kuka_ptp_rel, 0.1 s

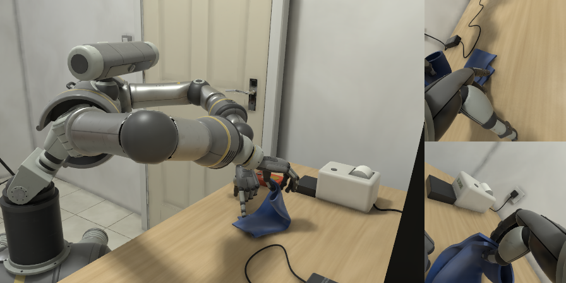R joints -23 118 53 123 33 -55 88, 744 -241 99, 34 -2 -94, 94 -3 34, 11, tips 14 18 105, 17 37 99, 3 48 105, -11 60 102, -23 64 92. L joints 135 7 -106 86 103 -46 -14, 655 -147 10, -1 14 -99, -4 99 14, 69, tips 13 10 103, 20 -109 93, 5 -34 54, -8 -32 49, -18 -32 46. Torso joints 87. Camera 419 -1068 500, 15 94 -30, 99 -15 3

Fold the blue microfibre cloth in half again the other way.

R: PTP_REL {A1 0.56, A2 0.46, A3 -0.38, A4 -1.49, A5 2.46, A6 2.79, A7 -2.74}
R: GRIP(10.6)
L: GRIP(68.5)
